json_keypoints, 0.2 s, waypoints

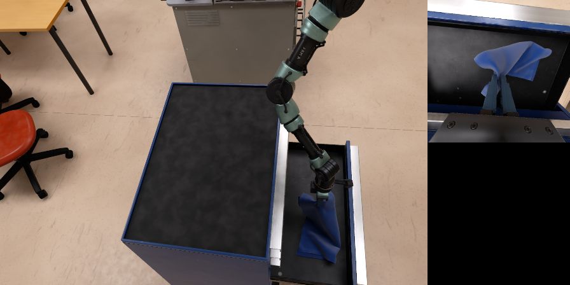R 255 215 732, 0 1 -100, 71 70 1, 6. Camera 748 535 1971, -23 -53 -82, -81 57 -15
{"arm": {"points": [255.0, 214.7, 851.9, 246.0, 206.2, 731.8, 264.7, 224.7, 732.0]}}

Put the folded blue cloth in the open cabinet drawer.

{"arm": {"points": [226.7, 186.3, 819.4, 218.6, 178.5, 699.3, 235.8, 195.5, 699.5]}}
